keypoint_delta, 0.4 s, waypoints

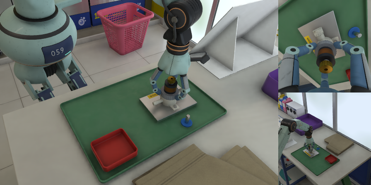R 112 471 524, -1 100 0, -38 0 -92, 50, tips 0 -31 146, 30 17 145, -29 17 145. Camera 531, 2 68 73, 100 -3 0

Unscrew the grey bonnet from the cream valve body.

R499499499446499485554500518t500523491i474482488m528487488
